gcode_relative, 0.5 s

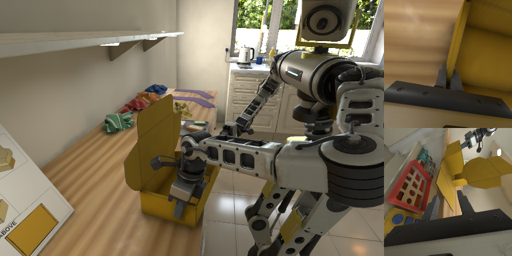R 310 -123 25, 60 77 -20, 18 11 98, 44. L 466 272 42, 19 -6 -98, -34 -94 -1, 9. Base. Camera 448 740 487, -2 -92 -40, -100 1 2

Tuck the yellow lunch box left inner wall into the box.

T1 G91 G1 X-10.6 Y8.3 Z-24.1 A5.8 B-10.9 C5.5 S38.5
T2 G91 G1 X0.0 Y0.0 Z0.0 A0.0 B0.0 C0.0 S0.0
